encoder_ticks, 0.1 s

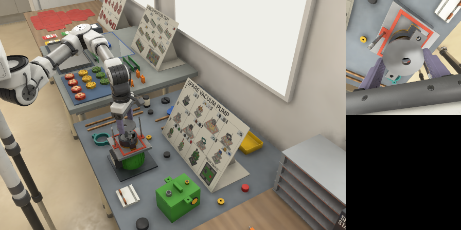R joints -35 101 86 128 79 86 132, 565 -186 210, 0 0 -100, -71 -70 0, 73. Torso joints 681. Base. Camera 300 -1105 953, 37 71 -60, 88 -48 -3
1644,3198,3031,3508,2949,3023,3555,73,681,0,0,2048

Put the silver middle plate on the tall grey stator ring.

1645,3196,3035,3510,2953,3021,3554,63,681,0,0,2048
